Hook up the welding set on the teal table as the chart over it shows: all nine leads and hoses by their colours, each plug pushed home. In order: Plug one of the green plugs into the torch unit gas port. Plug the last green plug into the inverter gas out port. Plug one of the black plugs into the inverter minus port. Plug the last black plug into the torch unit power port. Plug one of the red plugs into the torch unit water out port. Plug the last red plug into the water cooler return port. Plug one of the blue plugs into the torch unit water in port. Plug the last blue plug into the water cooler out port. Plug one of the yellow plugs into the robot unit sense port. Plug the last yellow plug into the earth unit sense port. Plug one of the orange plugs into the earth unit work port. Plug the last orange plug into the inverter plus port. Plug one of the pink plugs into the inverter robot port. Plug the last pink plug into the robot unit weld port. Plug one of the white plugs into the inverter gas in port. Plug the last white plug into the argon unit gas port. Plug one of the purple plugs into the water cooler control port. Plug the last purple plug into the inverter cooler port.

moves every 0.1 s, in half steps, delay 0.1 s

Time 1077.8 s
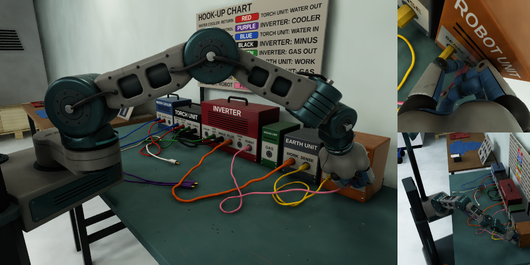C516 R602581409548578540564500423011t500486658i487500629m500516657r523500597e508498377

R508500503
R509500504
R509500504t500500499
R509500504t500500498
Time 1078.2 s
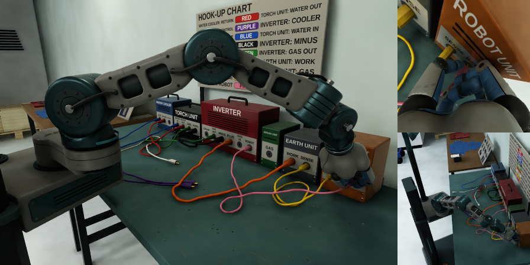C516 R602581409548578540564500423012t500486658i487500629m500516657r523500597e508499377

R508504506t500501497
Rt500505496i501500501m500491496
Rt500509495m500493496
Rt500513495
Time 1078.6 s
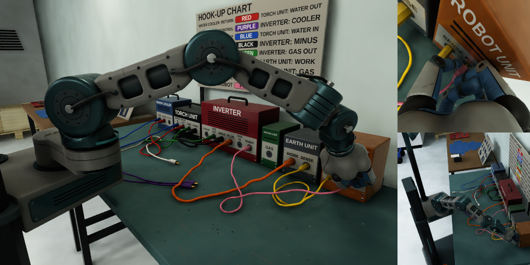C516 R602582409549577540564500423012t500482657i486500628m500513655r523500597e508499377

R504502508500500500500
R503502507504500498500
R504502505506500495500t500504500
R505502503507500490500t500505500
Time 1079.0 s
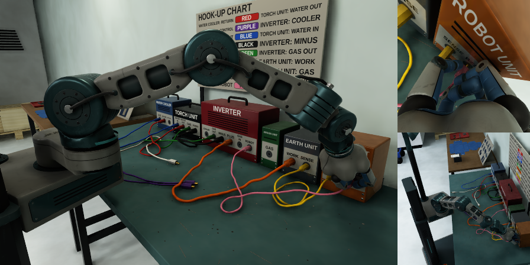C516 R602582409550575543564501423012t500485658i487500629m500515656r523500597e508500376

R504502505506500492500
R504502505t500509498
R505496506t500510496
Rt500511493
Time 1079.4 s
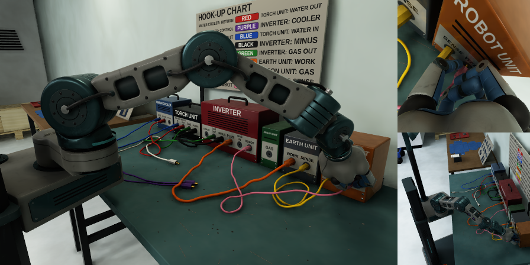C516 R602582409553573544564501423011t500485660i487500629m500516656r523500597e507500375

R507498505
hold
Rt500501499
Rt500503498
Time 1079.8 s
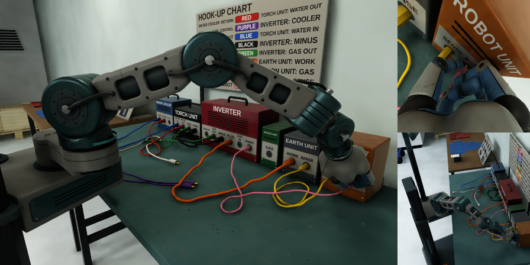C516 R603582410552573544564501423012t500485658i487500628m500516656r523500597e507500375

R504498505503500495500t500504498
R503500507506500492500t500507497
R504500508506500492500t500510496
R506498509t500512495
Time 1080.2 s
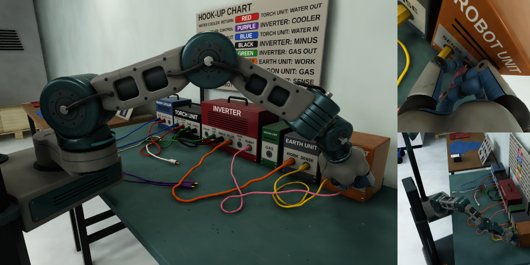C516 R603582409555570546564501423012t500484658i487500628m500515656r523500597e507500374

R508502510
hold
hold
R503502502497500500500e497504500
R495502497495500504500
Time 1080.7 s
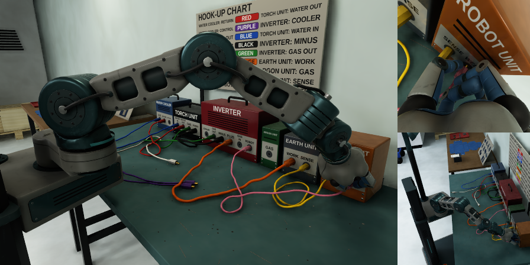C516 R603582410555569546564501423011t500485658i487500628m500516656r523500597e507501374

R489502492
R483502486t500501499
R472498473
R466496464499502502500
